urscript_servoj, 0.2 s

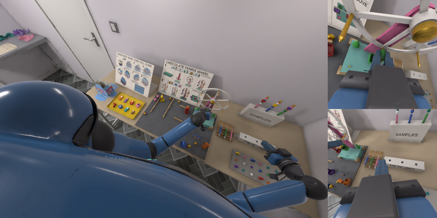R joints 47 0 120 51 -88 -53, 486 -394 216, 80 28 -53, 33 -94 0, 0. L joints -33 11 92 -17 -47 49, 616 -72 138, 80 -27 -53, -3 -91 41, 15. Torso joints 710. Base. Camera 94 30 823, 49 24 -84, 44 -90 0
servoj([0.8151, -0.0017, 2.0864, 0.8847, -1.5339, -0.9203]) # right
rq_move(255) # right
servoj([-0.5695, 0.1890, 1.5982, -0.2911, -0.8144, 0.8506]) # left
rq_move(215) # left
set_torso([0.710])
set_base([0.000, 0.000, 0.0000])

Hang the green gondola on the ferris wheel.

servoj([-0.5577, 0.2053, 1.5750, -0.2797, -0.8051, 0.8378]) # left
rq_move(229) # left
set_base([0.000, 0.000, -0.0001])
